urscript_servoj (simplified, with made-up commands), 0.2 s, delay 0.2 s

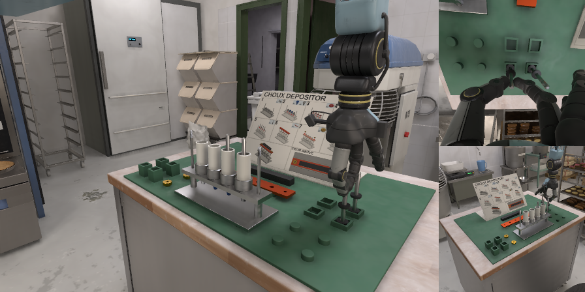R joints 17 61 1 112 -4 4 -2, 610 -160 1014, 6 -1 -100, 98 -18 6, 5, tips 0 -16 175, 30 121 160, 0 12 177, -30 120 160. Torso joints 895. Camera -15 -260 1277, 78 56 -28, 58 -82 -2
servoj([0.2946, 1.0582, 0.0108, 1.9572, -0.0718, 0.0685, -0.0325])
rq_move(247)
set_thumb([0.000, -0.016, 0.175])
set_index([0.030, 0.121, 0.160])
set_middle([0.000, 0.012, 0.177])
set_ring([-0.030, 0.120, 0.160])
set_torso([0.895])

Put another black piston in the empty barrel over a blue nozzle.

servoj([0.2953, 1.0405, 0.0116, 1.9671, -0.0718, 0.0759, -0.0328])
rq_move(255)
set_thumb([0.000, -0.003, 0.170])
set_index([0.030, 0.108, 0.169])
set_middle([0.000, -0.007, 0.168])
set_ring([-0.030, 0.108, 0.170])
